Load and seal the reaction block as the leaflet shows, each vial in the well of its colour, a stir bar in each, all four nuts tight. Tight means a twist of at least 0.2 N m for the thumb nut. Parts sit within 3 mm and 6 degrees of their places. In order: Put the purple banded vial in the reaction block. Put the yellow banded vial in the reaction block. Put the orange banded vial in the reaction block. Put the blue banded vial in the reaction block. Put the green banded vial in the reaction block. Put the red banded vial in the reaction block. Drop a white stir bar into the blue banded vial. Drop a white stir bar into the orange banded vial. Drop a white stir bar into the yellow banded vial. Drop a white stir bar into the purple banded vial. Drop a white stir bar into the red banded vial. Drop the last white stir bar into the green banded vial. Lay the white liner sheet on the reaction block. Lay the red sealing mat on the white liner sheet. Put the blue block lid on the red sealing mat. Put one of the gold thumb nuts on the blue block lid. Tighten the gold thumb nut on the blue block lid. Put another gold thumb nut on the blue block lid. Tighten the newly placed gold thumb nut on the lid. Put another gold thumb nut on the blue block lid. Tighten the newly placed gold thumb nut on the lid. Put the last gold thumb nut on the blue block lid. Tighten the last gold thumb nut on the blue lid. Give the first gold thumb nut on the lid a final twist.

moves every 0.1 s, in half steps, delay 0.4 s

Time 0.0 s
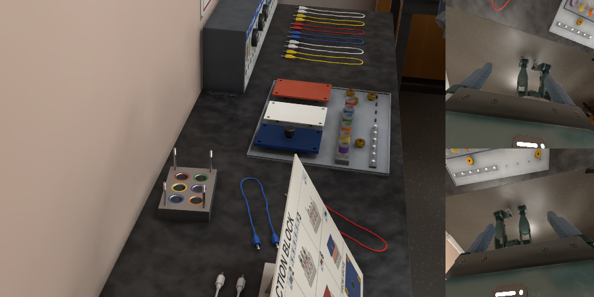C532 R642653650501600500514500599110e675631707 L625643546500600501514499599110e677599493

hold
R500494500 L500494500
R500480500e500482500 L500480500e500482500
R500464500e500464500 L500464500e500464500
R500458500e500456500 L500458500e500456500
R500462500e500460502 L500462500e500458500
R500474500e500470502 L500474500e500470498
R500490500
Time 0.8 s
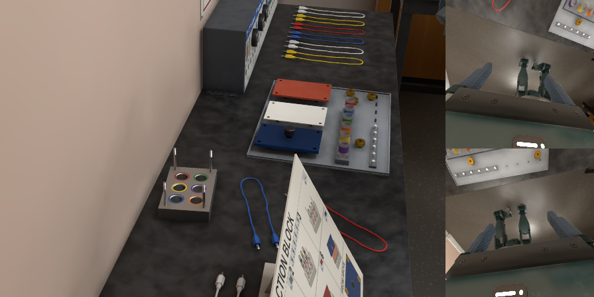C532 R642650650501600500514500599110e674630707 L625640546500600501514499599110e677598493

hold
hold
hold
hold
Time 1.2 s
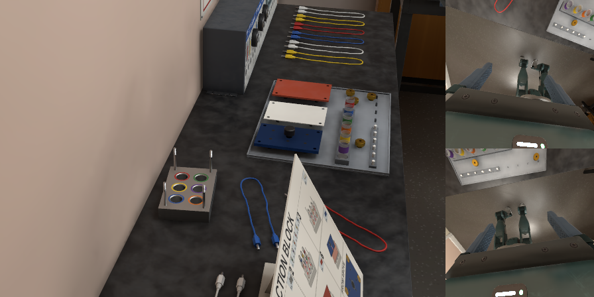C532 R642643649500600500514500599110e675621707 L625633546500600501514499599110e677589493

B500501497
B501504490
B501507481
B502511471
B503514462
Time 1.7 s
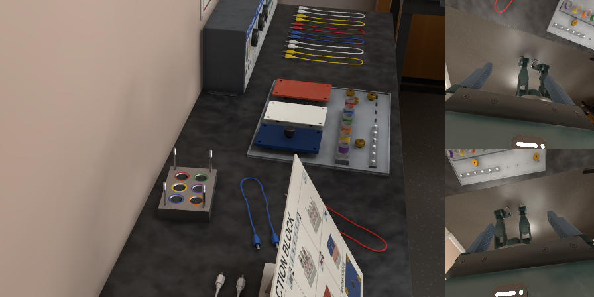C532 R642643649501600500514500599110e675621707 L625633546500600501514499599110e677589493

B504518454
B504520447
B505523440
B506525434
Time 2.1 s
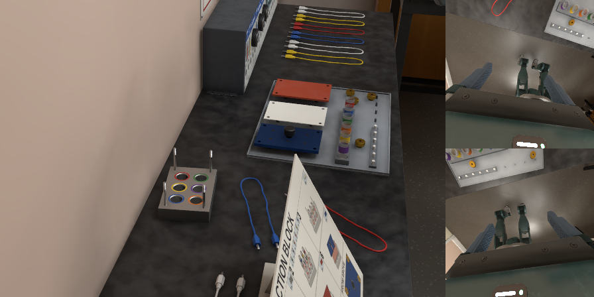C532 R644643651501600500520500598110e680621707 L622633549500600501519499598110e671589493

B507527429
B507528425
B507529422
B507530418
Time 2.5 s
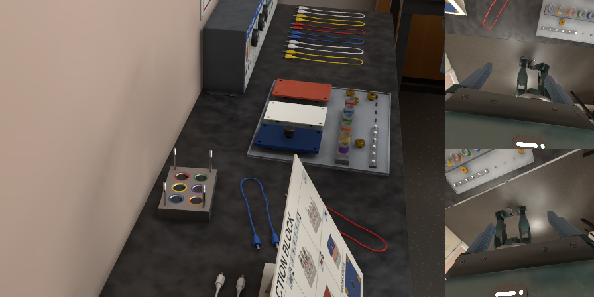C532 R651643656500600500535500594110e695621706 L613633558500600501534499594110e652589496

B508531418
B508530419
B508530420
B507529422
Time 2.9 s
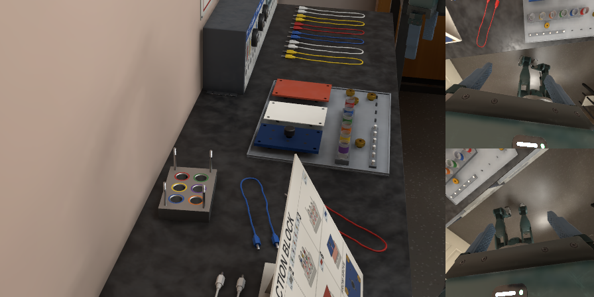C532 R662643661501600500555500584110e716621700 L603633574500600501554499584110e627589504

B506528426
B506527429
B506525434
B505522441
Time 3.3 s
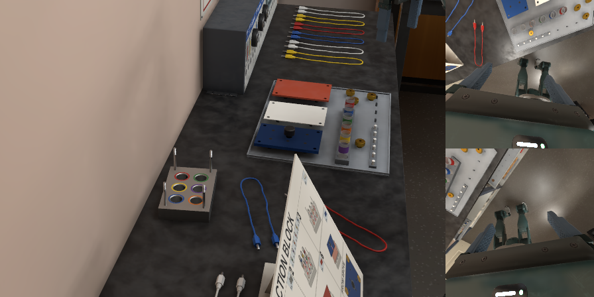C532 R674643664501600500574500568110e736621688 L596633594500600501573499568110e602589520

B504519449
B504516456
B503513464
B502510473
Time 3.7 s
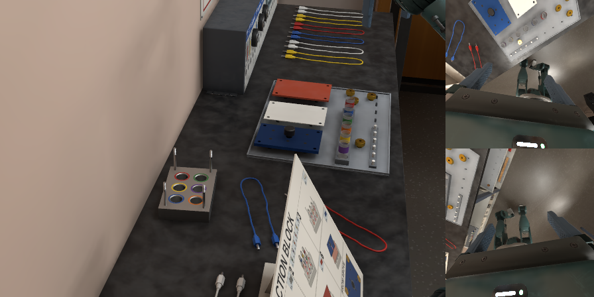C532 R686643663500600500586500550110e751621674 L594633612500600500586499551110e585589538

B501507482
B500503491
hold
hold
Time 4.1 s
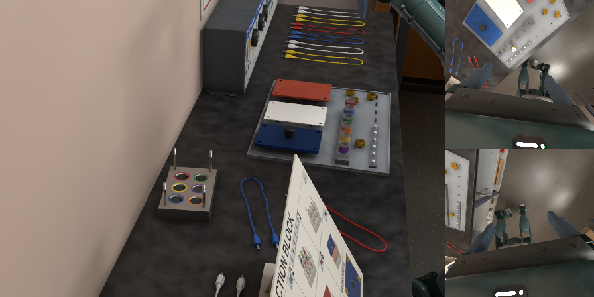C532 R693643662501600500592500538110e759621663 L595633624501600500592499539110e576589552

hold
hold
hold
L496500498
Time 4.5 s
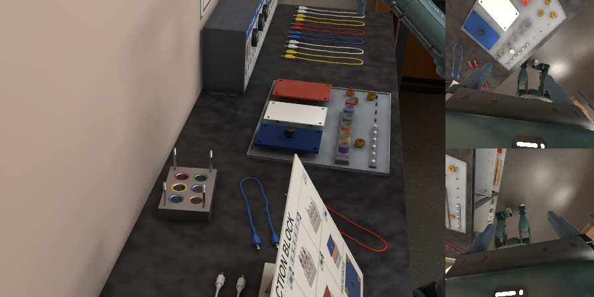C532 R695643661501600500594500535110e761621660 L596633626501600500593499535110e574589555

L488498496502498502500
L476496493502498504500e501498484
L466494489502498506500e503496478
L455492484504496506500e501498470
L445490478504494506500e499500462
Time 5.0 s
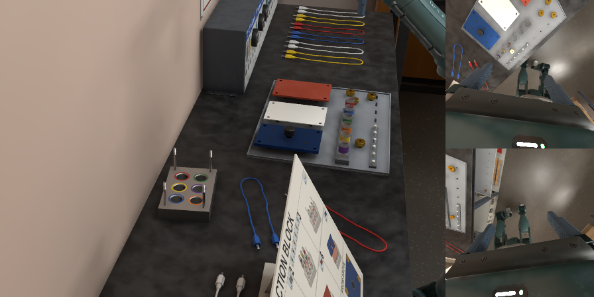C532 R695643661501600500594500535110e761621660 L595633626501600501593499536110e574589555

L437490472504494508500e498500458
L429492465504494510500e498504452
L422494457504494508500e498508446
L416494451504494508500e500512442
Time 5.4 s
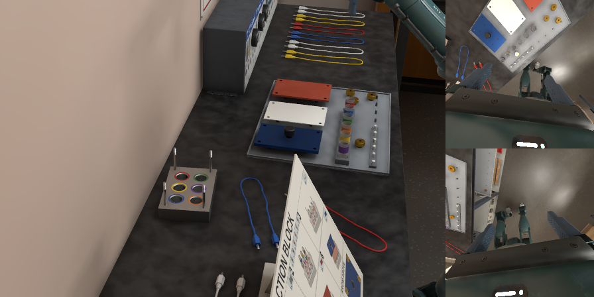C532 R695643661501600500594500535110e761621660 L588632624497600503593502538110e574589550

L416498445504494508500e500516440
L415506437504494506500e498522438
L417512433502496504500e498526438
L419520429500496504500e498532440
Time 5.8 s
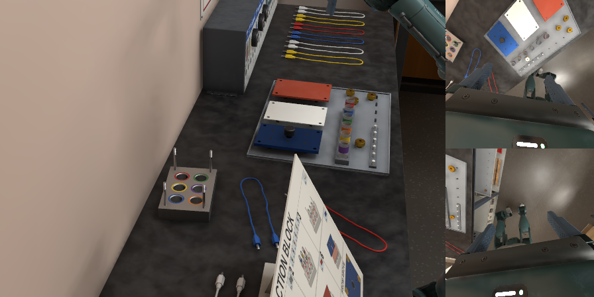C532 R695643661500600500594500535110e761621660 L573630616492599506591505542110e573590540

L425530429500498502500e496538444
L433540431500502500500e494544446
L439548432498504498500e494548452
L445558436498506496500e492552458
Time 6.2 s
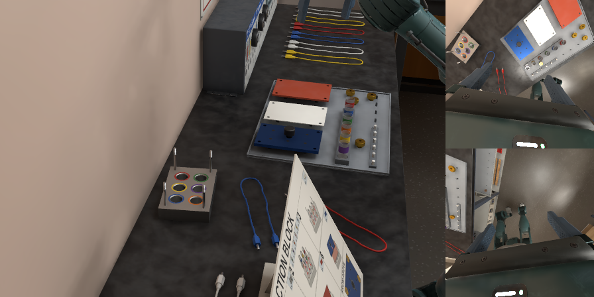C532 R695643661500600500594500535110e761621660 L555631603488599509589507546110e572595526

L454564446498510496500e491554466
L464566455496514496500e489554474
L471570465496516494500e489556478
L479572475496518494500e487554486
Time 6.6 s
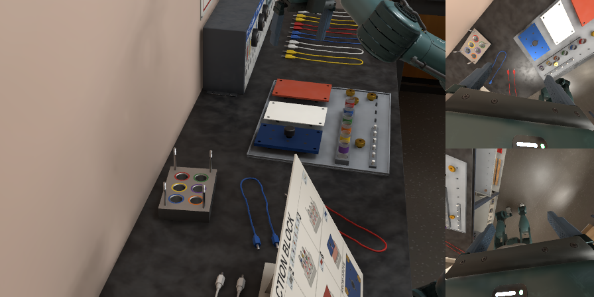C532 R695643661500600500594500535110e761621660 L540640588488599510589506545110e571605515

L483572483496520494500e486554495
L490566490494522496500e486550501
L494562498494522496500e486546505
L498556504494524496500e486540509
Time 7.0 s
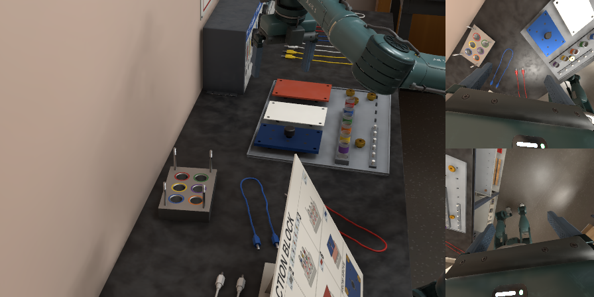C532 R695643661500600500594500535110e761621660 L532654578493599509593503536110e569617508

L498552508496524498500e488536508
L500544510496522498500e488530512
L502538512496520500500e489526514
L502534512496520500500e490522512
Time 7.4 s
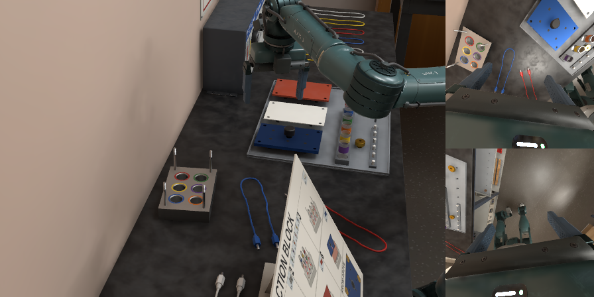C532 R695643661501600500594500535110e761621660 L529669576498600507598500520110e566627508

L500526512496518500500e491516514
L500520510496514500500e492514510
L500516508496510500500
L502512508498508500500
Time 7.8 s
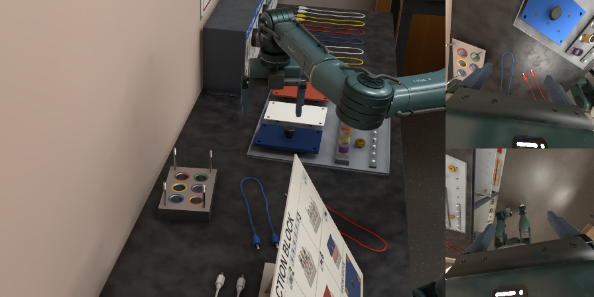C532 R695643661501600500594500535110e761621660 L529679578500600503600500503110e563634510

L502508504498506500500
hold
hold
L492502494
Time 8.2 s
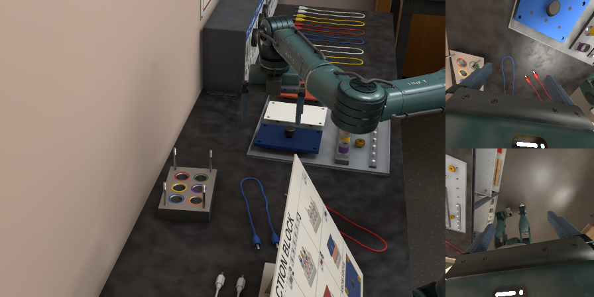C532 R695643661501600500594500535110e761621660 L530684581500600501600500492110e562637513

L481506487500500500460
L465514475500500500460
L449518466500500502460
L432522459500500502460
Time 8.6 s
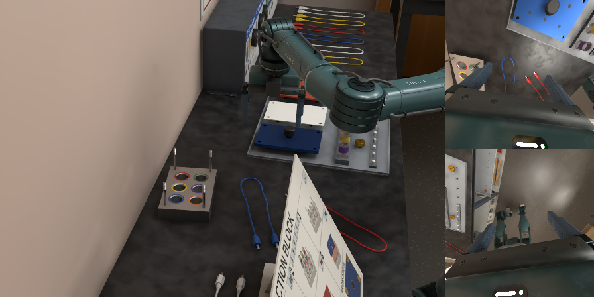C532 R695643661501600500594500535110e761621660 L530685581500600500599500489110e561637514

L420526453500500500460
L412526453500500500460
L410520455500500502465
L408510460
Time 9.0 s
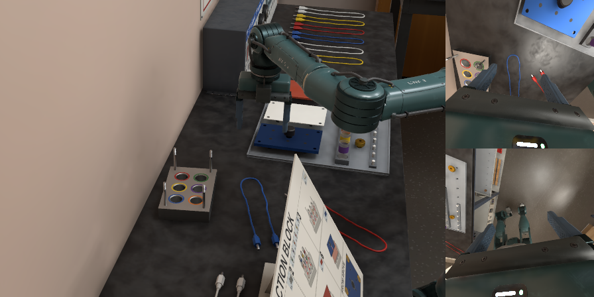C532 R695643661501600500594500535110e761621660 L523687577500600500599500489087e562637513

L408500462
L419488465
L437482470
L457482478
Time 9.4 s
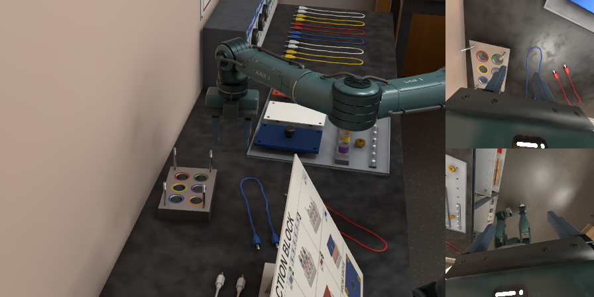C532 R695643661501600500594500535110e761621660 L504693567500600500599500489051e560638516

L475486487
L490492494
L496498498
hold
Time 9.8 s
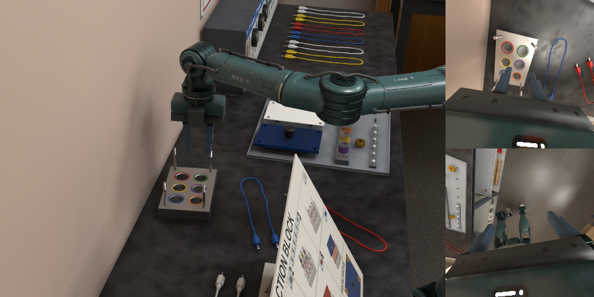C532 R695643661501600500594500535110e761621660 L488691559500600500599500489034e556641528

hold
hold
L500510500
L500524498
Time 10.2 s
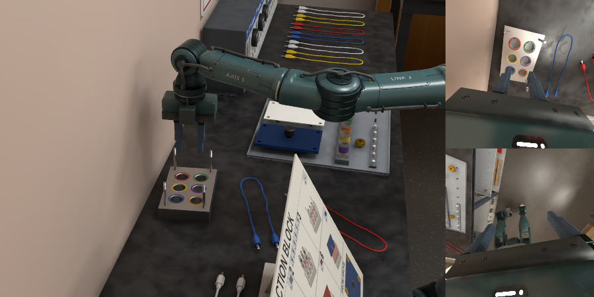C532 R695643661501600500594500535110e761621660 L484689557500600500599500489034e555642532

L500544496
L498560496500498498500
L498568496
L498566496
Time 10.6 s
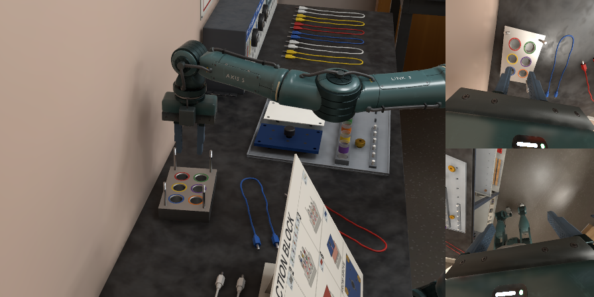C532 R695643661501600500594500535110e761621660 L484691557499600500599501489034e555642532

L498554496
L498540498
L500530500
L500526500
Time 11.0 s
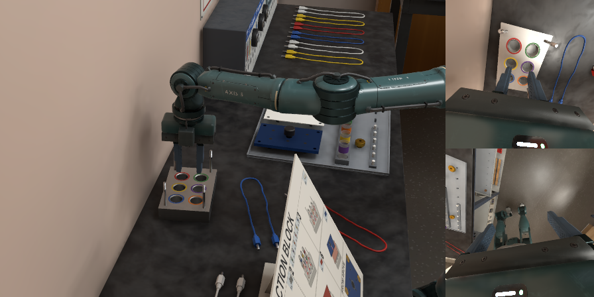C532 R695643661501600500594500535110e761621660 L484704556500600500600500490034e555644532

L500524498
L500520500
hold
L500502500
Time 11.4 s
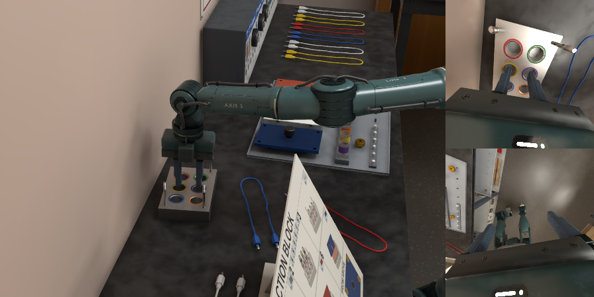C532 R695643661501600500594500535110e761621660 L484712556500600500600500490034e555647534

L500500500
L500500500500500500484
hold
hold
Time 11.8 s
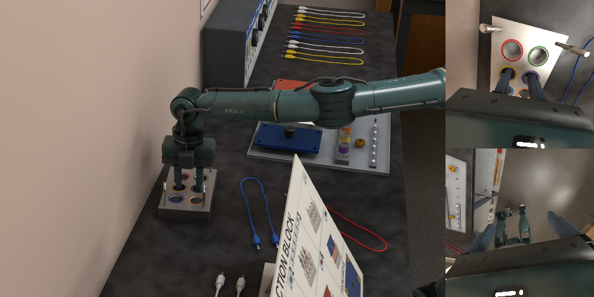C532 R695643661501600500594500535110e761621660 L484716556500600500600500490034e555648535

hold
hold
hold
hold
hold
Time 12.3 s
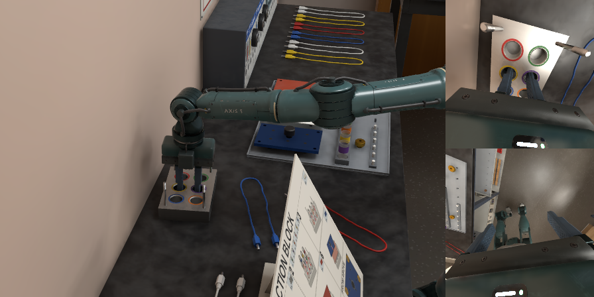C532 R695643661501600500594500535110e761621660 L484716556500600500600500491027e555648535

L500500502
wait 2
L508500502
L516500499
L528498497
L538498495
L538498491
L536498491
L530498491
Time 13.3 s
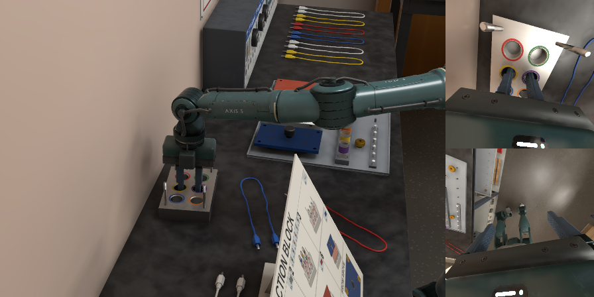C532 R694643661501600500594499535110e761621660 L484716556499600500600501490027e555647532

L524498493
L516498495
hold
hold
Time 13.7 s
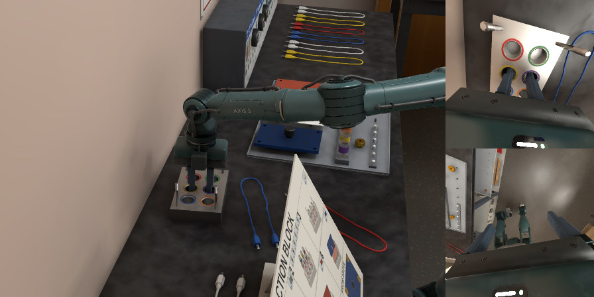C532 R695643661501600500594499535110e761621660 L491716555500600500599500490027e557642524

L500498500500500500500
hold
hold
hold
L500498500500500500514
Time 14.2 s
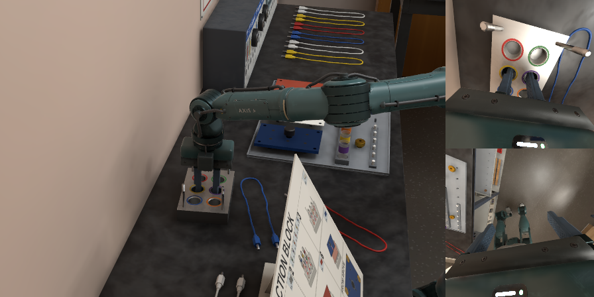C532 R695643661501600500594499535110e761621660 L494716554500600500600500490027e558640521

L500498500500500500507
hold
hold
hold
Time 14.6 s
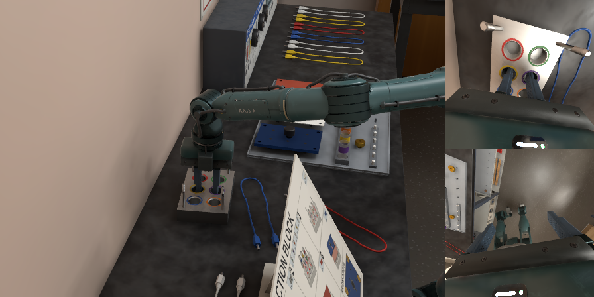C532 R695643661501600500594500535110e761621660 L494716554500600500600500490027e558640521

hold
hold
hold
hold
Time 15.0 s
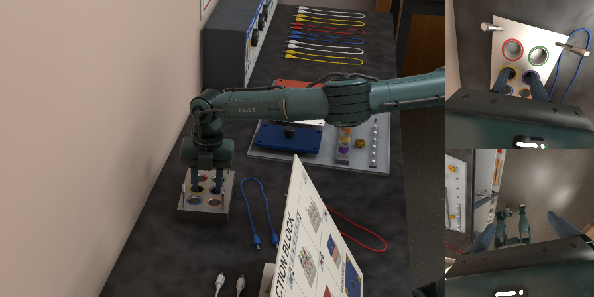C532 R695643661501600500594500535110e761621660 L494716554500600500600500490039e558640521

hold
L502502498
L502502498500500498500
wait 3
L502488498
L502476498
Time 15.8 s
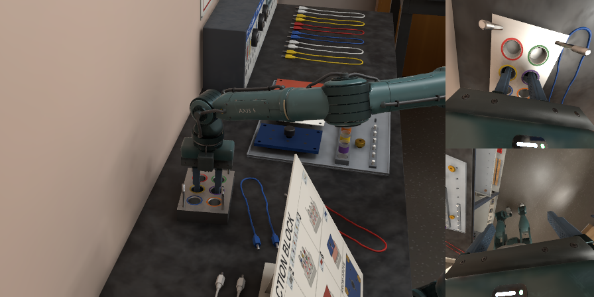C532 R695643661501600500594500535110e761621660 L494716554500600500600500490034e558640521

L502462498
L500450498
L500444500498496500500
L502444508498488500503
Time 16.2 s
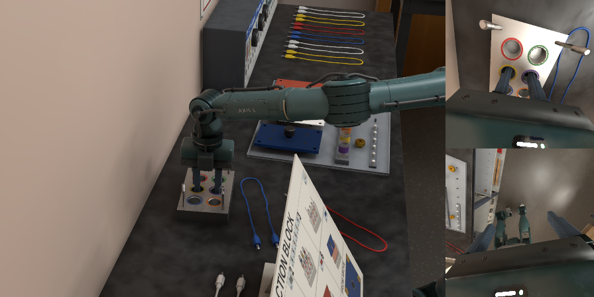C532 R695643661501600500594500535110e761621660 L494715554501600500600499490034e558639521

L515442529496476500500
L532440553494462500500
L559450570492450500500
L585462579492444498500
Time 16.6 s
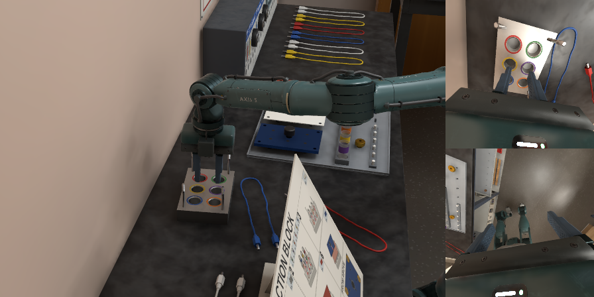C532 R695643661501600500594500535110e761621660 L494705554501600500600499491034e559637519

L605478572492440498500
L614490562494440496500
L622500553494440494500
L626506547494440494500
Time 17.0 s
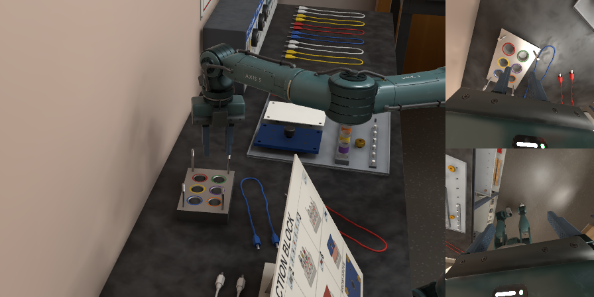C532 R695643661501600500594500535110e761621660 L501693564501600496598500517037e559636518

L630510543494440492500
L630512541496442490500
L628510543498444490500
L622508545498448492500
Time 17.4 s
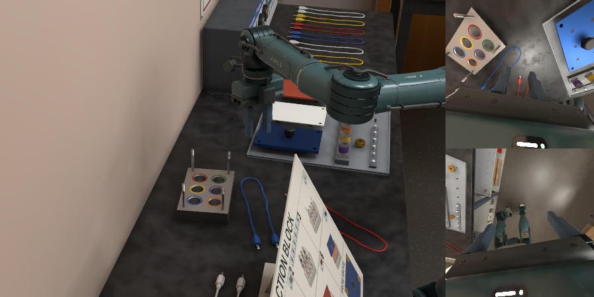C532 R695643661501600500594499535110e761621660 L525689577506599491581501558037e560635517

L604506542498456492500
L582502539500464492500
L553500528500476494500
L533500519500486496500
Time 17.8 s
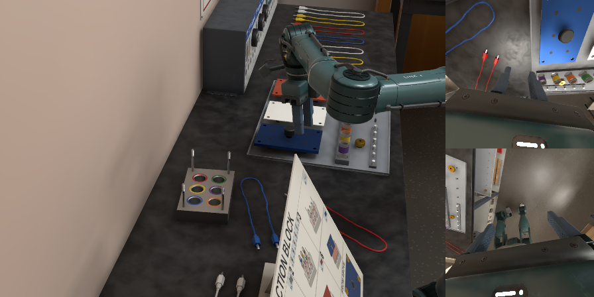C532 R695643661501600500594500535110e761621660 L553691587514599491550501587037e560635518

L514500509500494498500
hold
L502500500
hold
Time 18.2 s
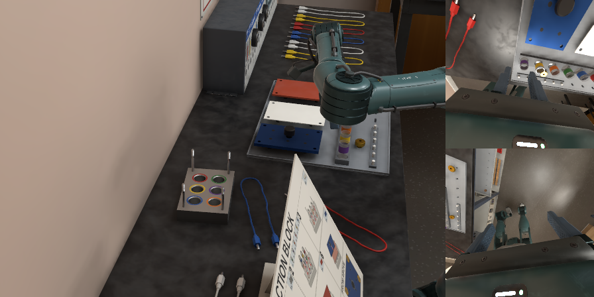C532 R695643661501600500594500535110e761621660 L570692594519598494525501597037e558639522

hold
hold
L502508500
L506518500
L512532502
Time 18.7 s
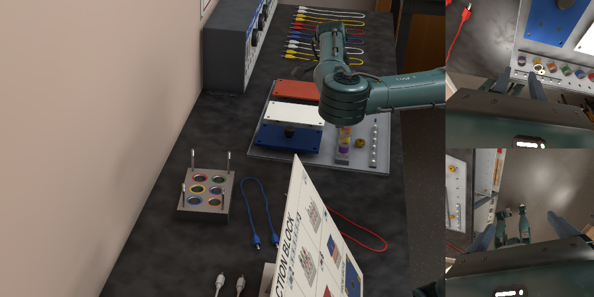C532 R695643661501600500594500535110e761621660 L573692596520598494522501597037e557639523

L518542503
L518546503
L514544501
L506540500
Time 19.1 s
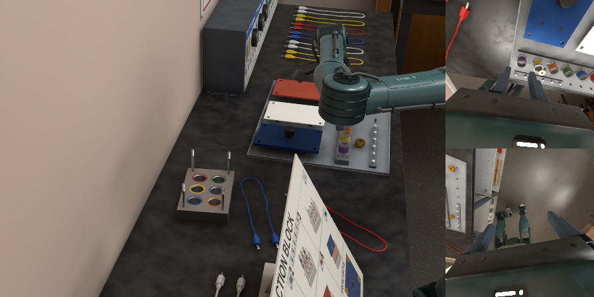C532 R695643661501600500594500535110e761621660 L573694596520598494522501597037e557640523

L502538500
L500530500
L500520500
L500510500
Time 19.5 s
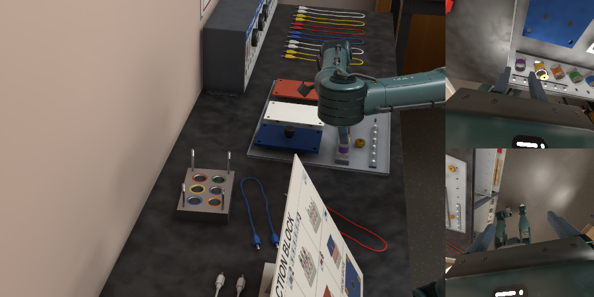C532 R695643661501600500594500535110e761621660 L577704596520598494522501597037e557641525

hold
hold
L500500498500498500482
hold
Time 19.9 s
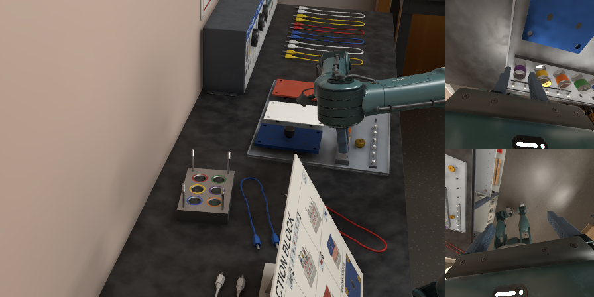C532 R695643661501600500594500535110e761621660 L577710596520598494522501597037e557642526

hold
hold
hold
hold
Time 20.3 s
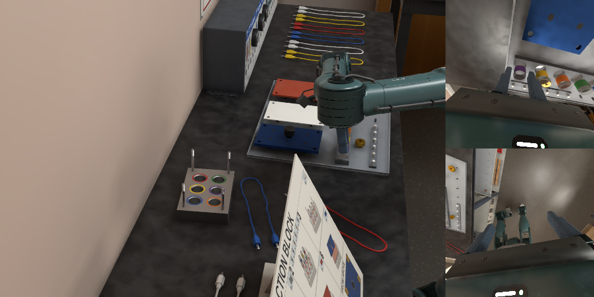C532 R695643661501600500594500535110e761621660 L577710596520598495521501598029e557642526

L500488500
L500474500
L500456502
L496440502500498500500
L480426501500482500500
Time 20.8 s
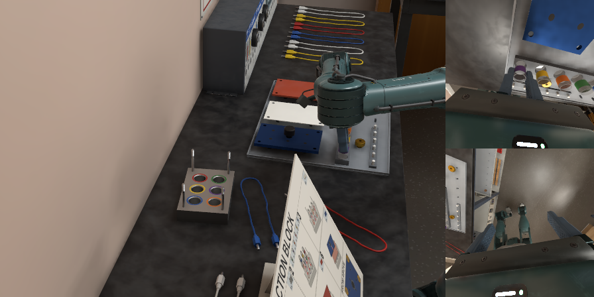C532 R695643661501600500594500535110e761621660 L577710596520598494521501598024e557642525

L462420499500462500500
L438412494500446500500
L417410487500438500500e511482472
L405420476500436500500e513490469
